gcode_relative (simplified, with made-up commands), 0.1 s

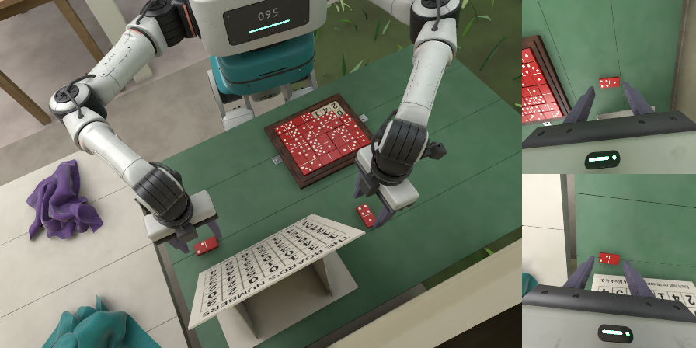R 546 -297 832, 0 0 -100, -13 99 0, 69. L 592 85 834, 0 -5 -100, 99 15 0, 69. Base. Camera 834 -146 1574, -48 3 -88, 27 96 -12

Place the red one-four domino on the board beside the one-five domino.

T2 G91 G1 X-0.4 Y0.3 Z-1.0 A0.3 B0.4 C-0.4 S69.0
